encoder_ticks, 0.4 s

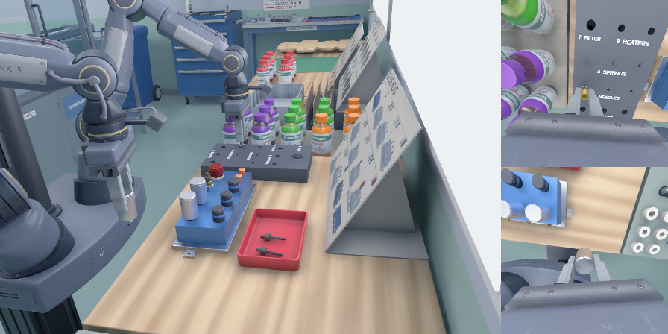R joints 31 3 54 114 -21 74 -162, 332 -170 122, 0 0 -100, 22 -97 0, 33. L joints 5 14 -10 104 -20 58 -5, 408 347 34, 0 0 -100, 1 -100 0, 13. Torso joints 456. Base. Camera 720 -724 475, -23 87 -44, 97 23 -7
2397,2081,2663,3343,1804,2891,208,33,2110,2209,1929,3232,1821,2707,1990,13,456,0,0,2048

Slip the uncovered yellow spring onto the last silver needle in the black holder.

2397,2080,2663,3342,1804,2891,208,0,2113,2218,1928,3241,1820,2688,1992,10,456,0,0,2048
